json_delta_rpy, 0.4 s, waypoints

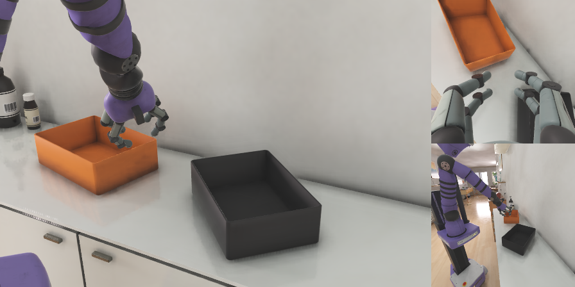R 353 392 1002, 15 60 -78, 96 10 27, 40, tips 18 -28 146, 18 28 146, -18 28 146, -18 -28 146. Camera 257 -518 1362, 25 88 -40, 96 -28 -1

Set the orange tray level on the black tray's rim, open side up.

{"arm": {"position": {"x": -73.9, "y": 64.1, "z": -4.0}, "rotation": {"roll": 1.7, "pitch": 0.8, "yaw": 9.7}, "thumb": {"thumb_x": 0.0, "thumb_y": -0.6, "thumb_z": 0.0}, "index": {"index_x": 0.0, "index_y": 0.5, "index_z": -0.1}, "middle": {"middle_x": 0.0, "middle_y": 0.2, "middle_z": -0.1}, "ring": {"ring_x": 0.0, "ring_y": -0.7, "ring_z": -0.2}}}
